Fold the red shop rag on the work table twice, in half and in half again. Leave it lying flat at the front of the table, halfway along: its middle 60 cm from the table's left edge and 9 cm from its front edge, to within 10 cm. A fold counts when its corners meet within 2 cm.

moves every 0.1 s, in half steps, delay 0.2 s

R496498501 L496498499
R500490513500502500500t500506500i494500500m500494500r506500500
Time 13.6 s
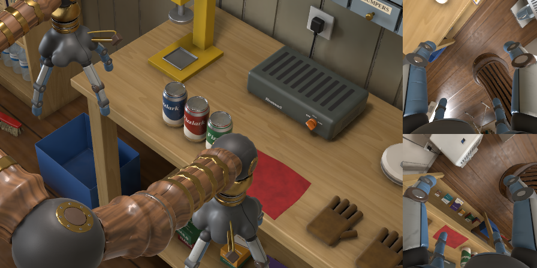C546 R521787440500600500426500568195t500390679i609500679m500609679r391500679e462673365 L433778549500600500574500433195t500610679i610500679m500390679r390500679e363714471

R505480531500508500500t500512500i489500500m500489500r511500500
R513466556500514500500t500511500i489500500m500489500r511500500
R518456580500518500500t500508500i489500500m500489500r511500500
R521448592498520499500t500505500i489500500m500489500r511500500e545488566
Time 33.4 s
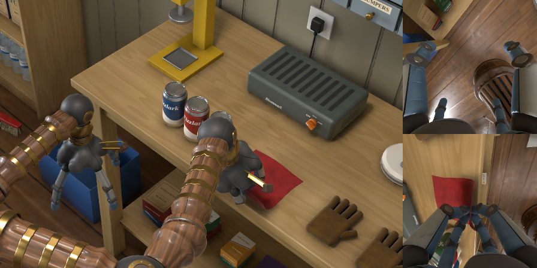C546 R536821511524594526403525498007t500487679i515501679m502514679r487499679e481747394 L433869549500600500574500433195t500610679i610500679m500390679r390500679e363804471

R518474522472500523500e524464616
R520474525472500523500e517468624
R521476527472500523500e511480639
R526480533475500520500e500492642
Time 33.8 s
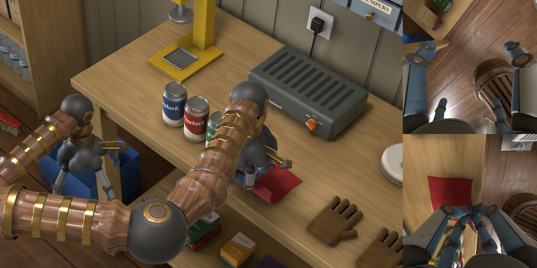C546 R540817516505600506400506494007t500487679i515501679m502514679r487499679e488737416 L433869549500600500574500433195t500610679i610500679m500390679r390500679e363804471

R529482536481500513500e494498640
R529496536488500507500e486504625
R531510536
R533518537
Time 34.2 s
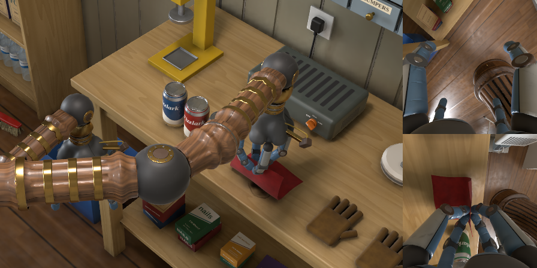C546 R546813523490599490401490495007t500487679i515501679m502514679r487499679e488734444 L433869549500600500574500433195t500610679i610500679m500390679r390500679e363803471

R531524534499500498500
R527528529502500494500
R520530523507500490500
R515526513508500488500
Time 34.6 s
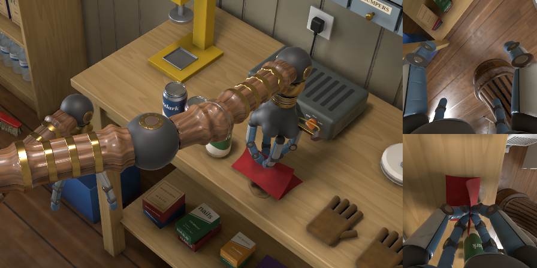C546 R553817531489599489401488495007t500487679i515501679m502514679r487499679e483737468 L433869549500600500574500433195t500610679i610500679m500390679r390500679e363803471

R509520505507500490500
R504510501504500493500
hold
hold
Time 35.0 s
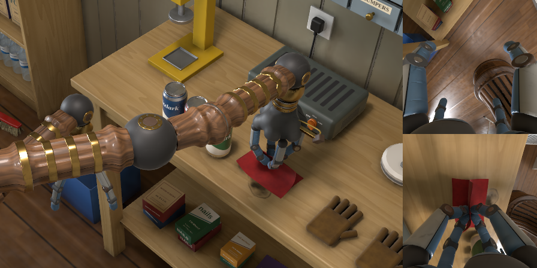C546 R557822535495600494400494494007t500487679i515501679m502514679r487499679e481740470 L433869549500600500574500433195t500610679i610500679m500390679r390500679e363803471

R494498498501500498500
hold
hold
hold
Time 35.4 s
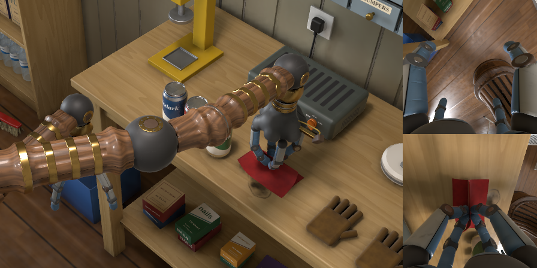C546 R557823535496600495400496494007t500487679i515501679m502514679r487499679e482740469 L433869549500600500574500433195t500610679i610500679m500390679r390500679e363803471

hold
hold
R494498498
R493498496
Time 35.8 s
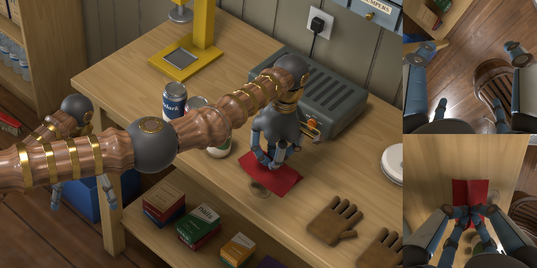C546 R557823535496600495400496494007t500487679i515501679m502514679r487499679e482740468 L433869549500600500574500433195t500610679i610500679m500390679r390500679e363803471

hold
hold
hold
R498498501502500499500
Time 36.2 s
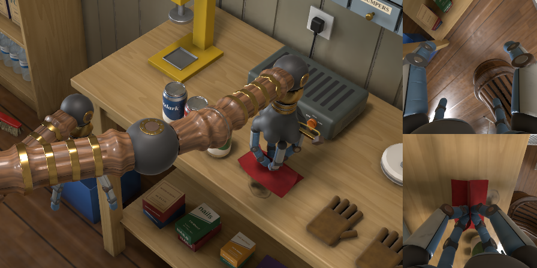C546 R557823534496600495400496494007t500487679i515501679m502514679r487499679e482740467 L433869549500600500574500433195t500610679i610500679m500390679r390500679e363803471

R499498504t500496500i502499499m498503500r496501500
R499500504503500497500t500486500i512499499m498513500r486501500
R498500506506500495500t500480500i519499500m499520500r480501500
R501498504506500495500t500484500i518500501m500518500r482500500
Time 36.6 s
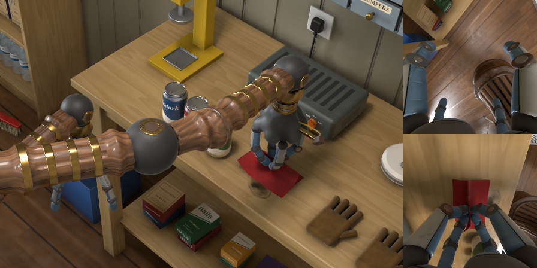C546 R557823535497600496400496494011t500484679i515500678m501515679r485500679e482741468 L433869549500600500574500433195t500610679i610500679m500390679r390500679e363803471

R503498505504500495500
R504496507503500497500
R504494507502500499500
R502488507502500499500
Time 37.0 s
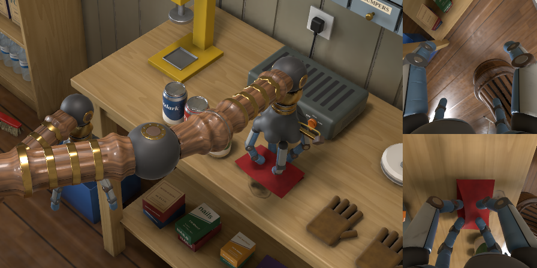C546 R559824537500600499400500494049t500465679i534500679m500534679r466500678e483741465 L433869549500600500574500433195t500610679i610500679m500390679r390500679e363803471

R500484506503500497500
R498478501
R495474496503500497500
R488468490504500495500
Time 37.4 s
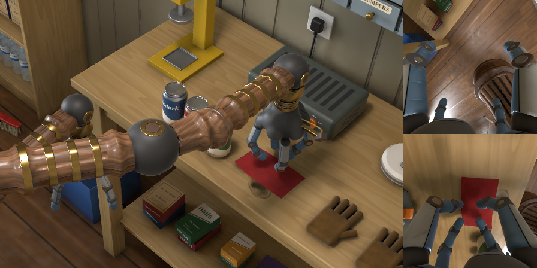C546 R560822539501600501400501494050t500465679i535500679m500535679r465500679e483740467 L433869549500600500574500433195t500610679i610500679m500390679r390500679e363803471

R484470483503500497500
R481492473499500502500
R481516467496500505500
R485526473496500505500e501514496
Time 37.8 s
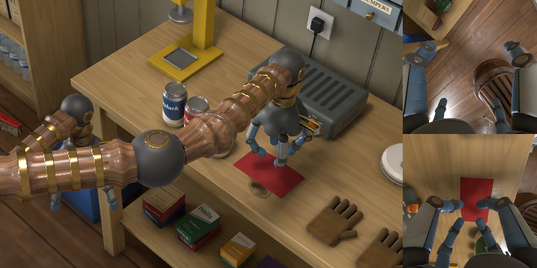C546 R559816536504600503400504494050t500465679i535500679m500535679r465500679e486738457 L433869549500600500574500433195t500610679i610500679m500390679r390500679e363803471

R491524481496500505500e496510507
R495510490
hold
R496496499
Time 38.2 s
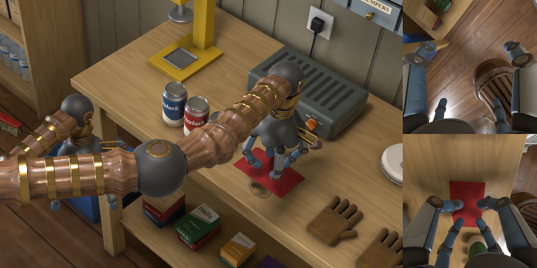C546 R556822531500600500400500494050t500465679i535500679m500535679r465500679e486739453 L433869549500600500574500433195t500610679i610500679m500390679r390500679e363803471

hold
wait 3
R498496501
hold
hold
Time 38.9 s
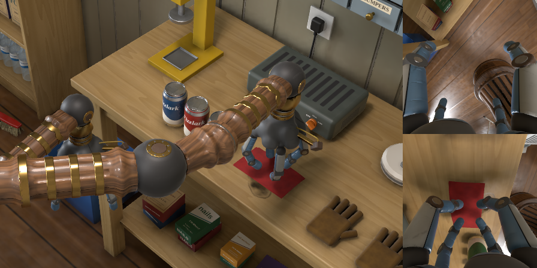C546 R556822531500600500400500494050t500465679i535500679m500535679r465500679e486740453 L433869549500600500574500433195t500610679i610500679m500390679r390500679e363803471

hold
R499506502500502500500
R500516506500504500500
R502528509498504499500
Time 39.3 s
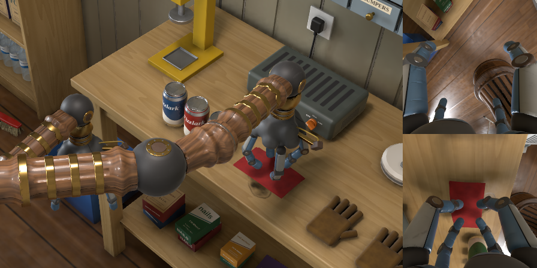C546 R557822531500600500400500494050t500465679i535500679m500535679r465500679e486740453 L433869549500600500574500433195t500610679i610500679m500390679r390500679e363803471

R502532507499504498500
R499526504
R497514497501502498500
R493502496501508498500
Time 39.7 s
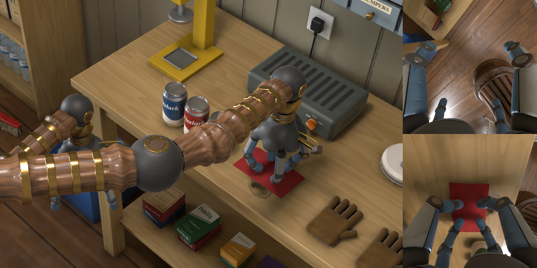C546 R558828533500600499400500497050t500465679i535500679m500535679r465500679e485743459 L433869549500600500574500433195t500610679i610500679m500390679r390500679e363803471

R490500493500516500500
R488500490500524500500r500500501
R485500487500530500500m500501501
R483500487500534500500e503500484
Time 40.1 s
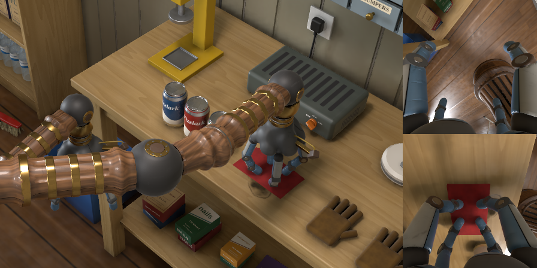C546 R557830532500600500400500504049t500465679i535500679m500534678r465500678e485744457 L433869549500600500574500433195t500610679i610500679m500390679r390500679e363803471

R481500486500534500500
R481500486500534500500
R483500487500536500500
R483500487498536501500m500502501r501499500
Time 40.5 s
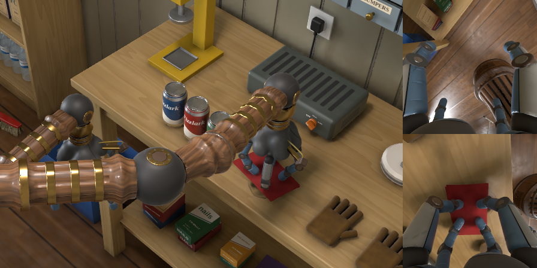C546 R555830530501600500404501528049t500465679i535500679m500534678r465500679e486744451 L433869549500600500574500433195t500610679i610500679m500390679r390500679e363803471

R481500486498534501500
R481500488500534500500e502498486
R483500489500536500500m500503501
R483500489499536502500
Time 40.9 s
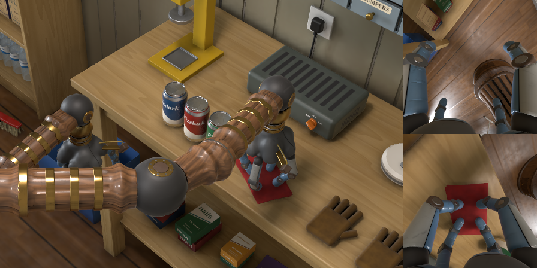C546 R551830527501600500415501552049t500465679i535500679m500534678r465500679e487744445 L433869549500600500574500433195t500610679i610500679m500390679r390500679e363803471

R483500489499534502500
R481500488500534500500m500503502
R481500488500534500500r501498500
R483500489498534501500
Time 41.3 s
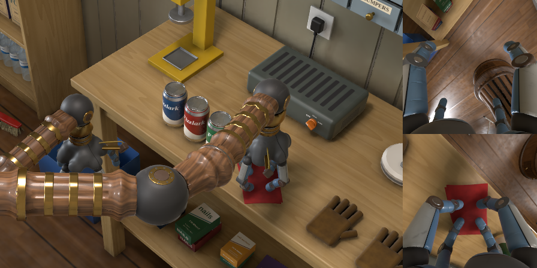C546 R548830525500600500432500573049t500465679i535500679m500534679r465501679e488744440 L433869549500600500574500433195t500610679i610500679m500390679r390500679e363803471

R483500489498536501500m501504502e499502496
R482500490500536500500m501504501e502500494
R482500490500534500500t500500501m502504501e500504492
R483502489500534500500r499501500e500508492
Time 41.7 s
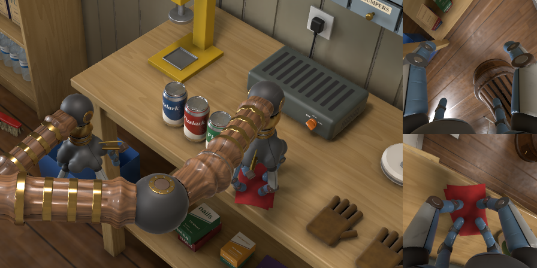C546 R545829522500600500454500589049t500465679i535500679m499534679r466499679e488744435 L433869549500600500574500433195t500610679i610500679m500390679r390500679e363803471

R484500489499536502500t500499501e498506491
R482500490499534502500
R484500491498532499500
R486500492498528499500t500498501
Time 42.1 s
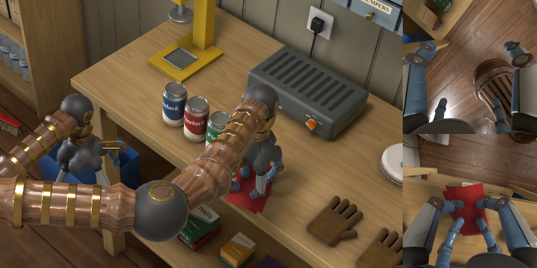C546 R542829520500600500479500598049t500467679i535500679m501535679r466500679e488744431 L433869549500600500574500433195t500610679i610500679m500390679r390500679e363803471

R490502493499520502500t500497501m500502501
hold
R496500499500502500500t500497500
R496502501m499501501
